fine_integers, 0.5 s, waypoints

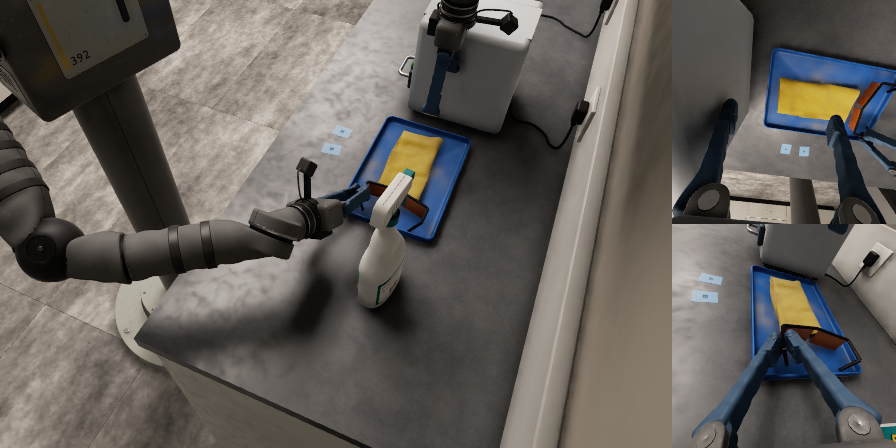R 565 192 47, 0 92 -40, 86 21 47, 4. L 566 433 165, 0 0 -100, 33 -95 0, 124. Camera 974 -336 859, -39 44 -81, 74 67 1
56455,19215,4737,-11083,-19637,-12836,429,56585,43305,16456,30986,5180,-46,12387

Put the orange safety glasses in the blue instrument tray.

56558,19160,3768,-11115,-19635,-12818,2000,56592,43302,16457,30984,5178,-43,12400
